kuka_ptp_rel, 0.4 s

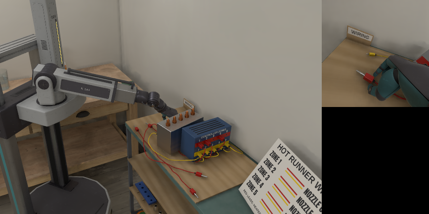R joints -26 76 91 23 -42 -14, 606 358 875, -13 20 -97, 84 54 0, 11, tips 15 27 122, 15 69 123, 7 37 86, -9 31 79, -18 33 71. Torso joints 704. Base. Camera 1206 -1182 1884, -35 80 -48, 92 40 1

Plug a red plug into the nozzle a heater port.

PTP_REL {A1 -0.58, A2 -0.03, A3 -0.7, A4 -0.91, A5 0.40, A6 2.16}
GRIP(10.9)
